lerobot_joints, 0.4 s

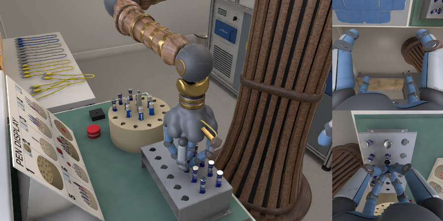R joints 33 81 -95 97 80 -86 144, 695 -94 935, 0 0 -100, 18 -98 0, 9, tips 0 -14 179, 16 0 178, 0 15 179, -14 0 178. L joints 53 101 -87 98 101 -91 148, 701 294 1148, 0 0 -100, 20 -98 0, 195, tips 0 110 179, 110 0 179, 0 -110 179, -110 0 179. Torso joints 349. Camera 1229 142 1482, -72 -41 -56, -50 87 1
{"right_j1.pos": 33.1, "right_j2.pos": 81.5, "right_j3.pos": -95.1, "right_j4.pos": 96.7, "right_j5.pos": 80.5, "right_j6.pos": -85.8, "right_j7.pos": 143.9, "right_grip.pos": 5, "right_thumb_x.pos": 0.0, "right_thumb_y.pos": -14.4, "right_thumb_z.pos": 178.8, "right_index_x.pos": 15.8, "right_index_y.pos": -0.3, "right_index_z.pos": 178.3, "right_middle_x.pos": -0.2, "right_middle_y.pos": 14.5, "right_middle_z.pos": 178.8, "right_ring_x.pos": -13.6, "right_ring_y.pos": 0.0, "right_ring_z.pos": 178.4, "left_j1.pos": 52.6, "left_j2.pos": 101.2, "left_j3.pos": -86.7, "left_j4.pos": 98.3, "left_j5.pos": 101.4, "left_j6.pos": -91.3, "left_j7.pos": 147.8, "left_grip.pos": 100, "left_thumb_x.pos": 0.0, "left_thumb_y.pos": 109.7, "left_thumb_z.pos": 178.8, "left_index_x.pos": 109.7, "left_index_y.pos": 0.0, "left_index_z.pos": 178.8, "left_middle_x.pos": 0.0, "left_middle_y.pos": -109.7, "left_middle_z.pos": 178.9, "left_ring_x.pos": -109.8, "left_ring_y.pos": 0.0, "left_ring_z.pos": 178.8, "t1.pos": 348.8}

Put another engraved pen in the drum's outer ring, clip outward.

{"right_j1.pos": 33.3, "right_j2.pos": 84.2, "right_j3.pos": -92.1, "right_j4.pos": 98.0, "right_j5.pos": 83.6, "right_j6.pos": -88.6, "right_j7.pos": 143.9, "right_grip.pos": 0, "right_thumb_x.pos": 0.0, "right_thumb_y.pos": -8.0, "right_thumb_z.pos": 175.4, "right_index_x.pos": 7.6, "right_index_y.pos": -0.3, "right_index_z.pos": 173.1, "right_middle_x.pos": -0.2, "right_middle_y.pos": 4.2, "right_middle_z.pos": 172.6, "right_ring_x.pos": -5.7, "right_ring_y.pos": 0.0, "right_ring_z.pos": 173.6, "left_j1.pos": 52.6, "left_j2.pos": 101.1, "left_j3.pos": -86.7, "left_j4.pos": 98.4, "left_j5.pos": 101.4, "left_j6.pos": -91.3, "left_j7.pos": 147.8, "left_grip.pos": 100, "left_thumb_x.pos": 0.0, "left_thumb_y.pos": 109.7, "left_thumb_z.pos": 178.8, "left_index_x.pos": 109.7, "left_index_y.pos": 0.0, "left_index_z.pos": 178.8, "left_middle_x.pos": 0.0, "left_middle_y.pos": -109.7, "left_middle_z.pos": 178.9, "left_ring_x.pos": -109.8, "left_ring_y.pos": 0.0, "left_ring_z.pos": 178.8, "t1.pos": 349.1}
